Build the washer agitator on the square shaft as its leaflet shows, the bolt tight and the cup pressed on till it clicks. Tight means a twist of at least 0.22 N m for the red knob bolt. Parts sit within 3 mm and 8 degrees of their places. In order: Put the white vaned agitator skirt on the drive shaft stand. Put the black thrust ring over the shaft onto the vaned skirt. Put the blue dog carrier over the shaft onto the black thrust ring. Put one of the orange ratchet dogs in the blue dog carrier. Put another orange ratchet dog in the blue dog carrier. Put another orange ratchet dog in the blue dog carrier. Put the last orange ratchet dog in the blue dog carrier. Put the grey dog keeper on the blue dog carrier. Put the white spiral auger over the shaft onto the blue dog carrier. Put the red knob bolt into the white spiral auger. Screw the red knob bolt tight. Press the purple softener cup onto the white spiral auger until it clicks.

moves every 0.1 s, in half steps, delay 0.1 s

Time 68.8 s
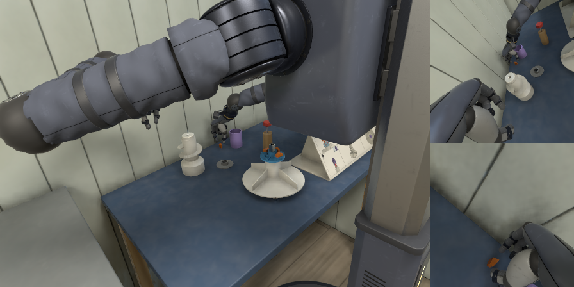C527 R490636534500600500429500571018t515524625i516569626m506543574r490540566l479539560e578559489 L436571443500600500478500403016t515475624i515431625m506457574r490460566l479461560e428528340

L399480486498454501500
L417482489498464501500
L441484492501476502500
L468490496501488502500
hold
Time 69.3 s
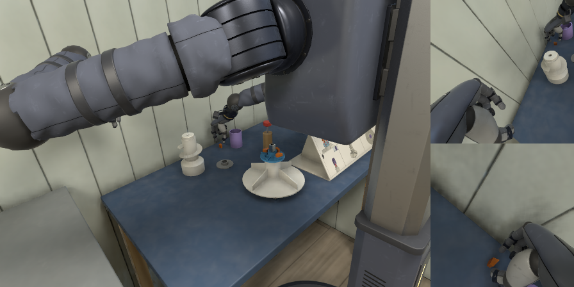C527 R490636533500600500429500571018t515524625i516569626m506543574r490540566l479539560e578559489 L414566440500600500511500401016t515475624i515431625m506457574r490460566l479461560e428526338

hold
hold
hold
R500512500500502500500
R500526500t500506500i500495500
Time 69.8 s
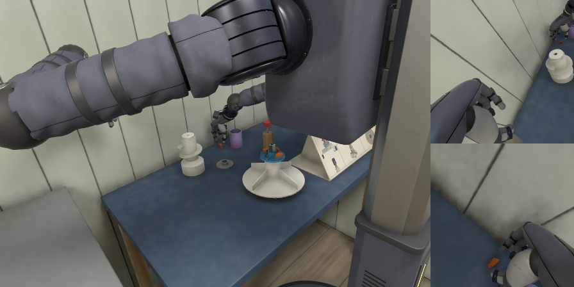C527 R490636534500600500429500571018t515524625i516569626m506543574r490540566l479539560e577559489 L414566440500600500511500401016t515475624i515431625m506457574r490460566l479461560e428526338

R499530498i500494500
R500526500t500506500i500494500
R500516500t500505500i500494500
Rt500505499i500494499m500500499r500500499l500500499
Rt500503500i500497500m501500500
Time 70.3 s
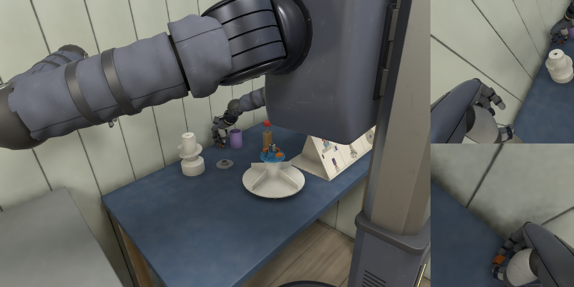C527 R490642533500600500430500571007t515532625i516562626m506543574r490540566l479539560e574561487 L414566440500600500511500401016t515475624i515431625m506457574r490460566l479461560e428526338

hold
Rm500500501
Ri500498499r500500501
Rt500502499
hold
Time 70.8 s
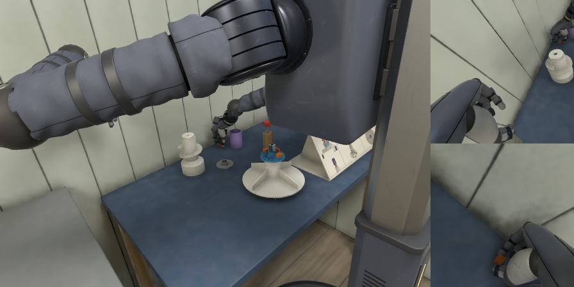C527 R490642533500600500430500571005t515532625i515561626m506543574r490540566l478539559e574561487 L414566440500600500511500401016t515475624i515431625m506457574r490460566l479461560e428526338

Ri500498499
hold
R500496500t499503499
R502478499500496500500
R500452497500490500500t500503499e526478525
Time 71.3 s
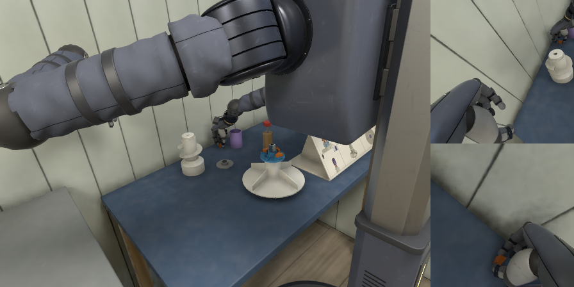C527 R490641533500600500430500571005t515533624i515561625m506544575r490540566l478539559e576560488 L414566440500600500511500401016t515475624i515431625m506457574r490460566l479461560e428526338

R500424494500474500500t501506499i501494499m500500498r500500498l501500499e540460537
R503404492500456500500m500500497r500500497l501500497e548448544
R507398486498446501500e548442541
R510398481497440500500m500500497r500500497
R511404472499438498500t501504499i500497499m500500497r500500497l500501498
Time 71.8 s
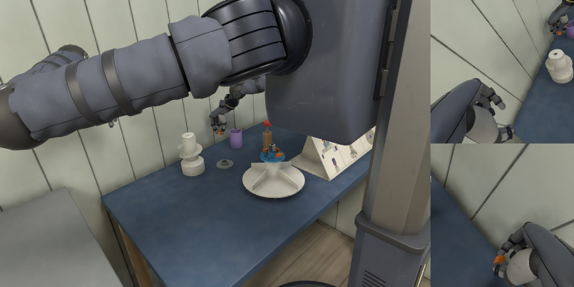C527 R491619531500600501410500544004t515533625i516560626m506544572r490540564l479539557e587547498 L414566440500600500511500401016t515475624i515431625m506457574r490460566l479461560e428526338

R513410466500436500500t501503499m500500497r500501498
R517416459498436501500t501502499i500498499m500500499l500501500
R522422455497438500500i500498499r500501501
R526430447497438500500i500499499m500500501l500500502
R528438440497436500500t500504499i500497499
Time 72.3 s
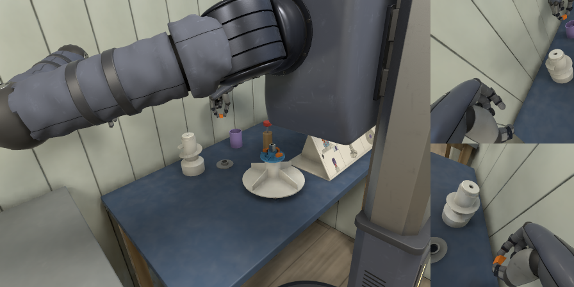C527 R496597521500600501401500489005t515533624i515561625m506544570r490541562l479540556e595539501 L414566440500600500511500401016t515475624i515431625m506457574r490460566l479461560e428526338

R528446440498436501500t500506499i501495499l501500500
R528452440500438500500i501494499m500500498r500500498l500500498
R531458437499438498500m500500497
R535462433499438498500r500501497e500484506
R535468430497438500500t501504499i501496499e500484506
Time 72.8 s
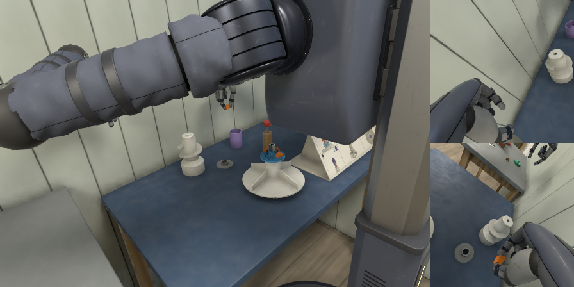C527 R504584505500600501422501437004t515533624i516560626m506544568r490541561l478540555e597536502 L414566440500600500511500401016t515475624i515431625m506457574r490460566l479461560e428526338

R534472429497438500500t500503499i500497499r499500500
R536480428499436498500i500498499m500500501r500500501l501500501
R537482429499436498500t501502499m500500502r500499502
R538488428499438498500i500499500m500500503r500500502l501500502
R539492425499438498500t501503499i501496499
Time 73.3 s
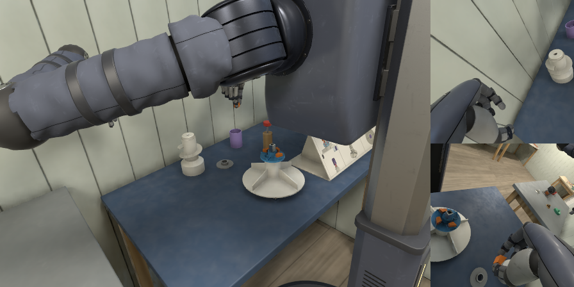C527 R514578486500600501469501405005t515533624i516561625m507544569r490541561l479540556e596534503 L414566440500600500511500401016t515475624i515431625m506457574r490460566l479461560e428526338

R539500425499438498500t500505499i501494498m500499500l501500500
R537508424499438498500t500505499m500500498r500500499l500500498
R538518421499438498500t500506499m500500497r500500498e476510497
R539526419499438498500e475514495
R538540421499438498500m500500498r500501498l500501499e469522492
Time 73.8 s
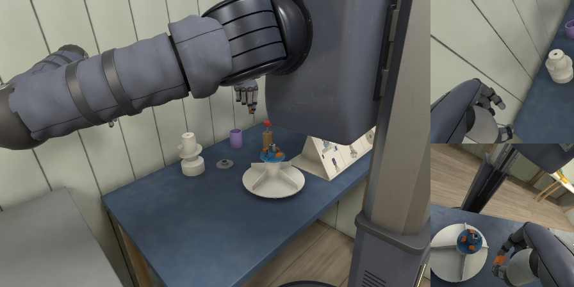C527 R525580466500600501525501403004t515533624i516560625m507544568r490541561l479540555e590537502 L414566440500600500511500401016t515475624i515431625m506457574r490460566l479461560e428526338

R536558425499440498500l500501499
R529578438499442498500
R522590458498448501500
R512586480500466500500
R503572495500486500500
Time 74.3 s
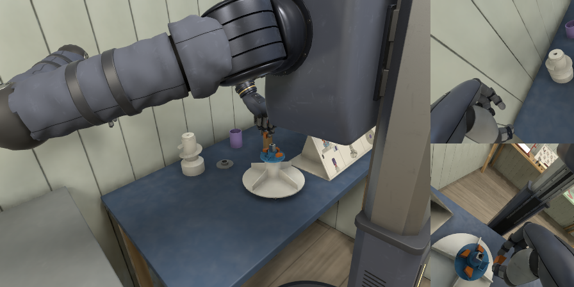C527 R533599450500600500570500428004t515533624i516560625m507544567r490542559l478541554e583548497 L414566440500600500511500401016t515475624i515431625m506457574r490460566l479461560e428526338

R498556501
R498542501
R500522500
hold
hold
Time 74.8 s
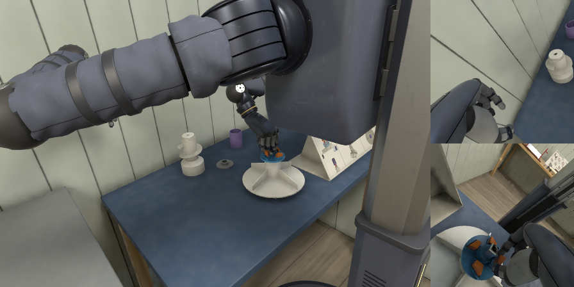C527 R532611450500600500572500430004t515533624i516560625m507544567r490542559l478541554e582551495 L414566440500600500511500401016t515475624i515431625m506457574r490460566l479461560e428526338

R498502501500496500500
R498506501500492500500
hold
R500502500
hold
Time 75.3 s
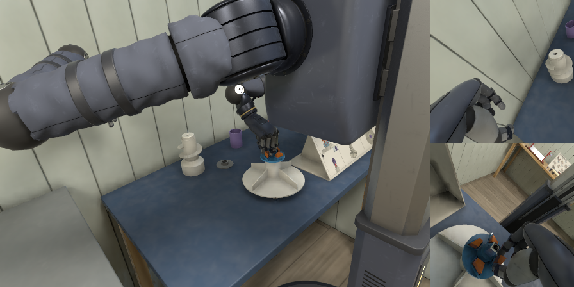C527 R532611451500600500574500433004t515533624i516560625m507544567r490542559l478541554e581552495 L414566440500600500511500401016t515475624i515431625m506457574r490460566l479461560e428526338

hold
R501500502
hold
R500504500
R500506500
R502506499
R502506499
hold
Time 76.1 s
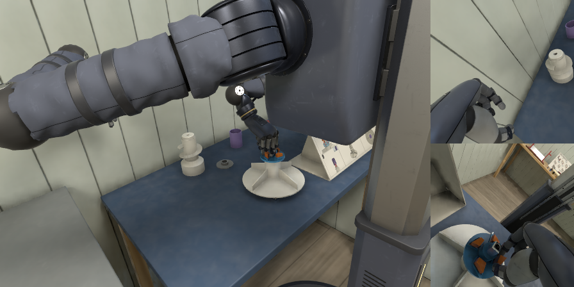C527 R532613451500600500574500433003t515534624i516559625m507544567r490542559l478541554e582552494 L414566440500600500511500401016t515475624i515431625m506457574r490460566l479461560e428526338

R500502500
hold
hold
Lt500501501i500498501m500500501
Lt499509502i501489502m500499510
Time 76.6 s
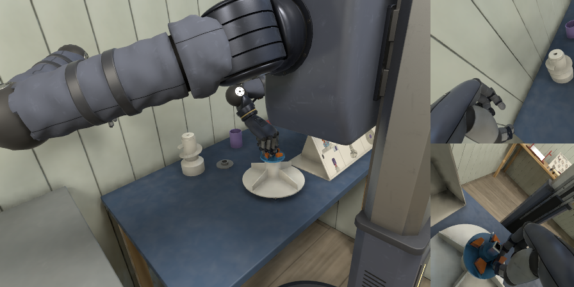C527 R532613451500600500574500433001t515536624i516558624m507544567r490542559l478541554e582552494 L414566440500600500511500401017t515476624i515431626m506457574r490460566l479461560e428526338

Lt499521502i502480502m499491532
Lt500530500i505470499m498463548
Lt500529497i507474497m499441539
Lm501447520
Li504493498m502471502
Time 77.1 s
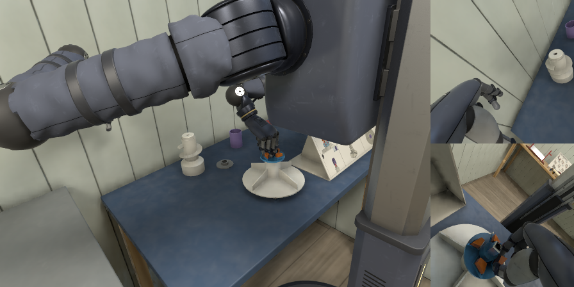C527 R532613451500600500574500433003t515534624i516560625m507544567r490542559l478541554e582552494 L414566440500600500511500401094t515510624i522396625m505405626r490460566l479461560e428526338

Lm502489499
hold
Rt500503499i500497499
R500502500t500501500i500499500
R500504503t500498500i500502500
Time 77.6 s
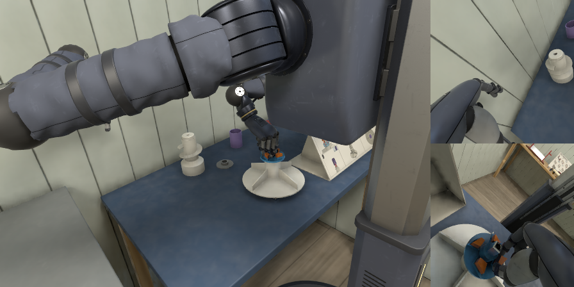C527 R532613451500600500574500433004t515534624i516561625m507544567r490542559l478541554e582552494 L414566440500600500511500401096t515512623i524394624m507394625r490460566l479461560e428526338

Rt500497500i500503500
R500502500t500496500i500504500 L512508508t500497501i500502500m500502500
Rt500492500i500507500m500500502r500499502l500500501 L531522521500502500500t500494502i500503501m500504501r500500498l500499498
Rt500492500i499507500m500500505r500500502l500500502 L553534534500506500500t500498500i500501500m500502500r500500501l500499500
Rt500495500i499504500r500500503l500500503 L570542545500508500500t500494501i500503501m500505500r500500499l500500499e500516540
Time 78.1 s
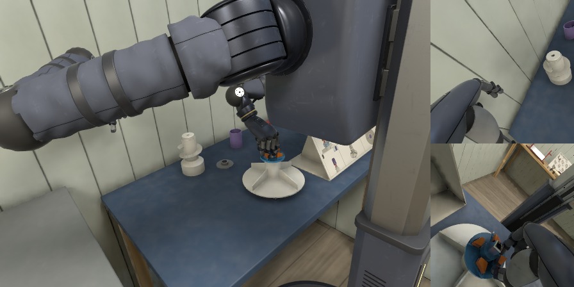C527 R532613451500600500574500433015t515526624i516568625m507544568r490541561l478541555e582552494 L420570444500600500509500400096t515508624i524396625m506397626r490460565l479461558e428528341

R500488500m500500505r500500503l500500502 L581544552500508500500t500498500i500504500m500502499r500500501l500500501
R500468500m500500502l500500502 L585542554500508500500t500495501i500504501m500502500
R500442503500506500500m499500502r500500502e505472515 L585542551500510500500t500494501i500505500m500502500r500500498l500500498
R501420502500518500500t500501500m499500502r500500502e514464520 L584542552500512500500t500499500i500501500r500500501l500500501
R499410508500532500500l500499501e527462522 L584538555500510500500t500496501i500502501m500504501r500500499l500500499
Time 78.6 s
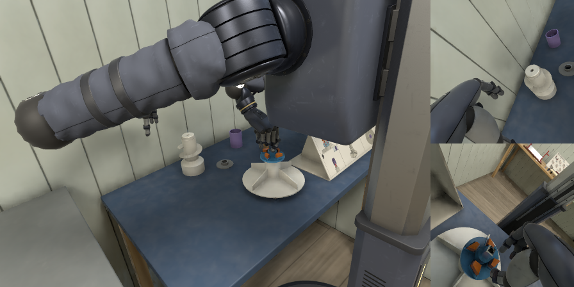C527 R532602451500600500570500429018t515524624i515569625m506543573r490542564l478541557e583547497 L442582458500600500500500400085t515502625i524403626m506401625r490460564l478461558e430535355

R500412518500546500500m500500501r500499501e542464522 L586538555500510500500t500500499i500502500m500503500r500500502l500500502
R499420533499556498500r500499501e554464520 L586540555500512500500t500497500i500504500m500505500
R494432542497560500500l501500501e555464516 L585544556501512502500t500499499i500508499r500500501
R491442547500562500500l501500501 L582544556501512502500t500495500i500509500m500505500
R489450552500560500500 L581548555500512500500t500497500i500504500m500505500
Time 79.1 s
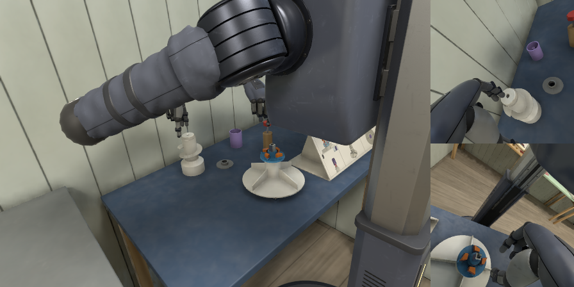C527 R531582460500600500528500404017t515525624i515570625m506543574r490541566l479540559e596538502 L464593474500600500490500401076t515499625i524410625m506407625r490460566l478461560e436543374

R487456556500560500500l500499501 L579552553502510499500t500490500i500505500m500510500
R487462559500560500500 L578556552502510499500t500496500i500504500m500505500
R488468560500560500500 L575558551501510502500t500490500m500505500
R488474560500560500500 L573564546501510502500t500497500i500504500m500505500e554528557
R488478560500558500500 L566574541500510500500t500497500i500504500e554528548
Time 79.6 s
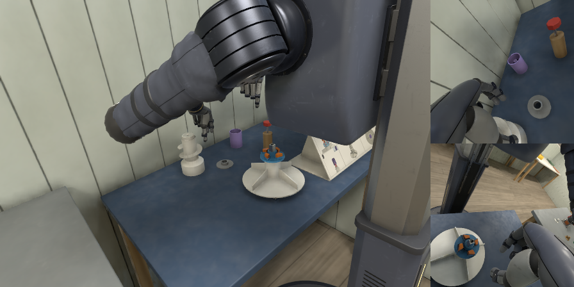C527 R527572475500600500472500404017t515525624i515570625m506543574r490540566l478539560e608532502 L485608487500600499480499402058t515489625i524416626m506416625r490460566l478461560e449551390

R488478560501558502500 L554586536502510499500t500497500i500504500m500505500e558532543
R488482563501560502500 L539590527503508500500i500505500m500505500
R488486563500560500500 L521588516501506502500t500496500i500505500m500505500
R488490563500558500500 L508574506t500496500
R486490564500558500500e523484496 L500558500t500499500i500501500m500501500
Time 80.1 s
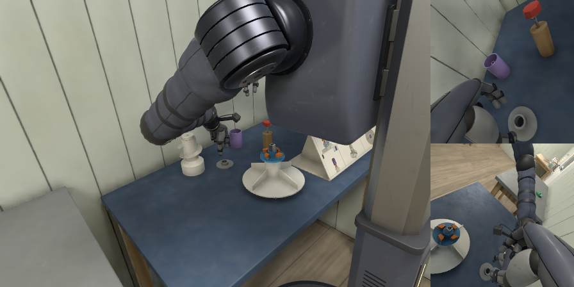C527 R524568492500600500426500432017t515525624i515570625m506543574r490540566l478539560e617528501 L494631494500600499473499404047t515485625i524423626m506423625r490460566l478461560e463559399

R485490565501560502500e519482497 L500538497t500495499i500503499m500503499r500500498l501500498
R486490564503560500500 L499516498t500498500i500501500m501500500r500500499l501500500
R488492566500558500500 Lm500499500r500500501
R487494571500558500500 Li500499500m500499500r500500501
R484496580501560502500
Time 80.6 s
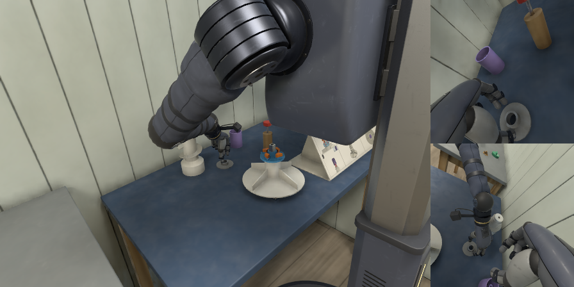C527 R520566510500600499402500481017t515525624i515570625m506543574r490540566l478539560e620525501 L494636494500600500474500404043t515482625i524424626m507424625r490460566l479461560e465561399

R482498586503560500500
R482498578502552499500
R486498564500540500500
R489500543501526502500
R496500520503512500500
